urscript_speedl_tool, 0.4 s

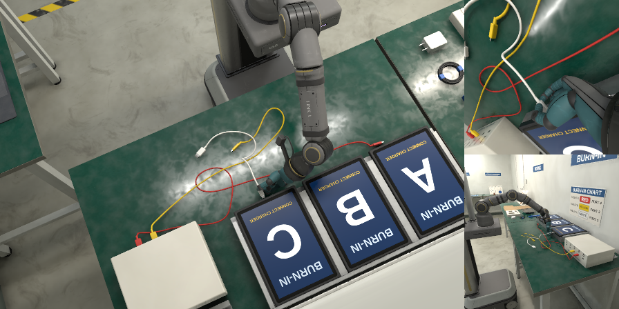R -17 1256 333, -87 16 -47, 14 99 8, 0, tips 15 31 90, 16 44 92, 6 38 52. Base. Camera 2081, -6 94 33, 100 7 0

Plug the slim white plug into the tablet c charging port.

speedl(in_tool([-0.005, 0.000, -0.001, 0.00, 0.00, 0.00]), a=5)
rq_move(255)
set_thumb([-0.001, -0.007, 0.003])
set_index([-0.001, 0.006, 0.005])
set_middle([0.000, 0.000, 0.000])
set_base([0.000, 0.000, 0.000])
